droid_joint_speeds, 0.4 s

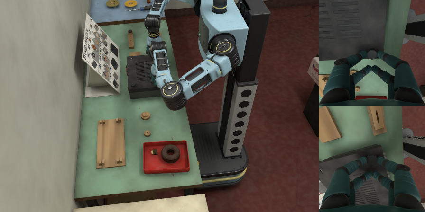R joints 70 63 -85 134 75 -87 -93, 338 -188 919, 0 0 -100, -96 26 0, 19, tips 19 -18 131, 19 18 131, -19 8 128, -19 -8 128. L joints 70 31 -85 122 72 -94 87, 335 50 918, 0 0 -100, -100 6 0, 18, tips 19 18 130, 19 -17 131, -19 -7 127, -19 7 127. Torso joints 721. Base. Camera 428 1248 2030, -5 -68 -73, -99 11 -4

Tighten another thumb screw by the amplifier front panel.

[-0.04, 0.08, 0.08, -0.05, 0.03, 0.00, 1.97, 0.96, 0.000, 0.007, -0.003, 0.003, -0.010, -0.005, 0.000, -0.010, -0.004, 0.000, 0.010, -0.004, 0.20, -0.09, -0.16, -0.14, 0.11, 0.14, -2.11, 0.96, 0.000, 0.000, 0.000, 0.000, 0.000, 0.000, 0.000, 0.000, 0.000, 0.000, 0.000, 0.000, -0.002, 0.000, 0.000, 0.000]
